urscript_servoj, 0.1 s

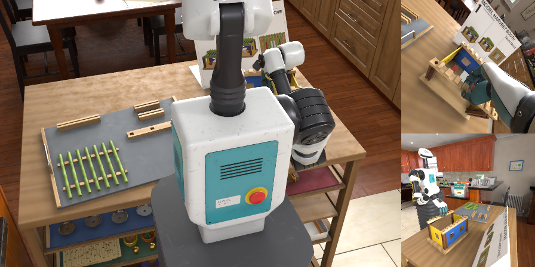R joints 26 20 99 20 -88 1, 545 -340 172, -1 -2 -100, 100 3 -1, 14, tips 15 30 124, 20 60 125, 5 58 125, -13 55 122, -27 56 109. Torso joints 455. Base. Camera -670 217 1076, 75 -19 -64, -26 -97 -2
servoj([0.4522, 0.3505, 1.7294, 0.3448, -1.5348, 0.0112])
rq_move(219)
set_thumb([0.015, 0.030, 0.124])
set_index([0.020, 0.060, 0.125])
set_middle([0.005, 0.058, 0.125])
set_ring([-0.013, 0.055, 0.122])
set_little([-0.027, 0.056, 0.109])
set_torso([0.455])
set_base([0.000, 0.000, 0.0000])

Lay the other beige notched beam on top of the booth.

servoj([0.4511, 0.3496, 1.7235, 0.3440, -1.5277, 0.0093])
rq_move(255)
set_thumb([0.016, 0.063, 0.109])
set_index([0.020, 0.040, 0.117])
set_middle([0.004, 0.050, 0.121])
set_ring([-0.012, 0.050, 0.120])
set_base([0.000, 0.000, -0.0005])
